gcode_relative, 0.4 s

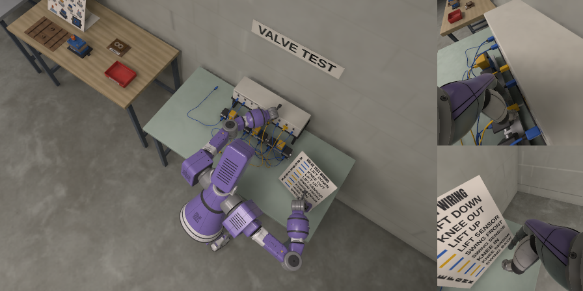R 423 -303 242, 30 55 -78, 38 -82 -43, 14, tips 15 26 124, 15 68 125, 6 43 74, -10 40 66. L 665 221 182, 30 -33 -90, 25 -88 40, 2, tips 16 -35 124, 17 -59 125, 7 -45 63, -10 -43 55. Base. Camera -330 -357 2198, 28 30 -91, 77 -64 2

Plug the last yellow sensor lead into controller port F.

T1 G91 G1 X0.0 Y0.0 Z0.0 A0.0 B0.0 C0.0 S13.9
T2 G91 G1 X7.2 Y2.1 Z0.2 A0.0 B0.4 C-0.3 S0.0
